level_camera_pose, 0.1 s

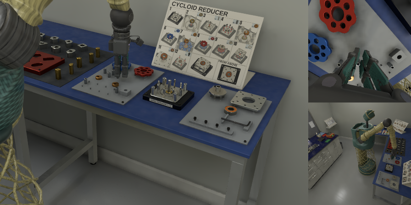R -100 680 1420, 0 100 0, -6 0 -100, 11. Base. Camera 722, 2 50 87, 100 -5 0
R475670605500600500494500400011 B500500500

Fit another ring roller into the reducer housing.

R475663605500600500494500400000
